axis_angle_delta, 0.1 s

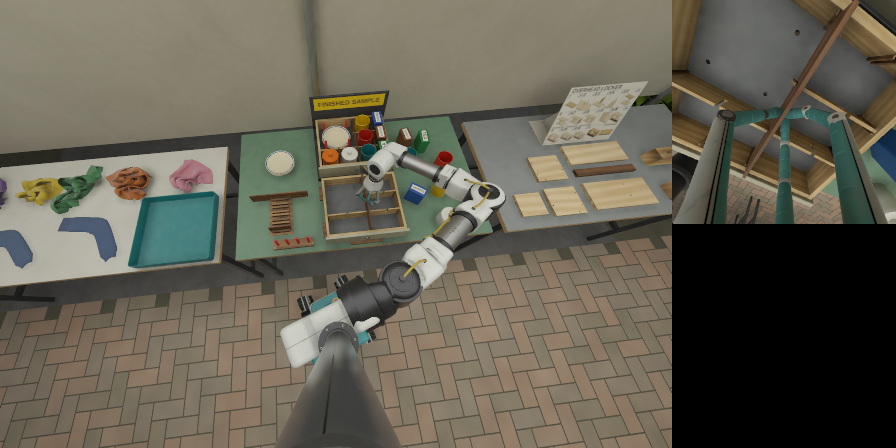R 432 -393 89, 0 4 -100, -34 -94 -4, 1, tips 0 -9 198, 4 5 197, -4 4 197. Base. Camera 43 -35 1081, 32 -15 -93, -44 -90 0

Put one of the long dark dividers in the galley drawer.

position: -0.6 0.1 -0.6; rotation: -0.75 -0.65 -0.14 0.2; gripper: 1.0; thumb: 0.0 1.5 -0.5; index: -1.6 -1.1 -0.8; middle: 1.7 -1.2 -0.9
base: 0.0 0.0 0.0
